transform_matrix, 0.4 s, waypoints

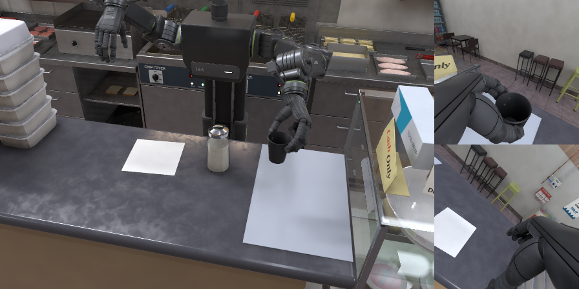R 555 -181 1472, 0 0 -100, 100 0 0, 81, tips 13 -10 103, 18 89 104, 3 89 105, -11 90 102, -24 88 86. L 767 293 1389, 55 -44 -71, -62 -79 0, 41, tips 13 -12 105, 20 -67 105, 5 -65 105, -9 -36 47, -18 -35 43. Camera 1473 297 1900, -78 -17 -60, -21 98 1
right matrix: 0.000 1.000 -0.001 0.555 1.000 0.000 0.000 -0.181 0.000 -0.001 -1.000 1.472; gripper: 0.081; thumb: 0.013 -0.010 0.103; index: 0.018 0.089 0.104; middle: 0.003 0.089 0.105; ring: -0.011 0.090 0.102; little: -0.024 0.088 0.086
left matrix: 0.558 -0.617 0.555 0.767 -0.436 -0.787 -0.436 0.293 0.706 0.002 -0.709 1.389; gripper: 0.041; thumb: 0.013 -0.012 0.105; index: 0.020 -0.067 0.105; middle: 0.005 -0.065 0.105; ring: -0.009 -0.036 0.047; little: -0.018 -0.035 0.043

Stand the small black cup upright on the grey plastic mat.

right matrix: 0.000 1.000 0.000 0.554 1.000 0.000 0.001 -0.181 0.001 0.000 -1.000 1.472
left matrix: 0.581 -0.575 0.576 0.779 -0.406 -0.818 -0.407 0.332 0.705 0.003 -0.709 1.304; gripper: 0.027; thumb: 0.014 -0.025 0.102; index: 0.020 -0.061 0.104; middle: 0.005 -0.059 0.104; ring: -0.009 -0.036 0.046
